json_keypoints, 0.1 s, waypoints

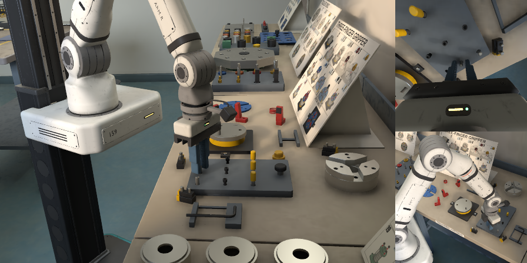R 503 -97 34, 0 0 -100, -5 -100 0, 20. Base. Camera 981 -771 468, -53 75 -39, 83 56 -5
{"arm": {"points": [503.1, -96.7, 153.8, 503.8, -76.7, 33.9, 501.8, -116.4, 33.8]}, "base": [0.0, 0.0, 0.000]}

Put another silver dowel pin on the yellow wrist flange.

{"arm": {"points": [503.3, -96.3, 154.5, 503.9, -76.7, 34.4, 501.9, -116.4, 34.5]}, "base": [1.1, 0.0, 0.000]}
